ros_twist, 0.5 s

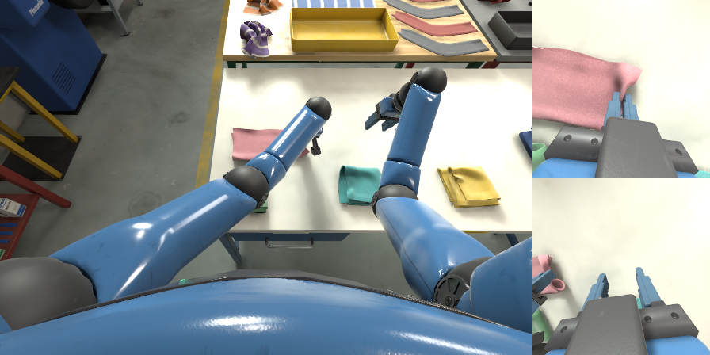R 633 -372 911, 22 14 -97, 1 -99 -14, 50. L 637 -122 829, 29 9 -95, 6 -100 -8, 9. Base. Head 0 62. Camera 95 -1 1543, 47 0 -88, 0 -100 0

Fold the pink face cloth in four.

right_twist: {linear: {x: 0.000, y: 0.000, z: 0.000}, angular: {x: 0.00, y: 0.00, z: 0.00}}
right_gripper: {position: 0.050}
left_twist: {linear: {x: -0.001, y: 0.060, z: 0.095}, angular: {x: -0.12, y: 0.02, z: -0.02}}
left_gripper: {position: 0.005}
cmd_vel: {linear: {x: 0.000, y: 0.000}, angular: {z: 0.000}}
head: {pan: 0.00, tilt: 0.00}
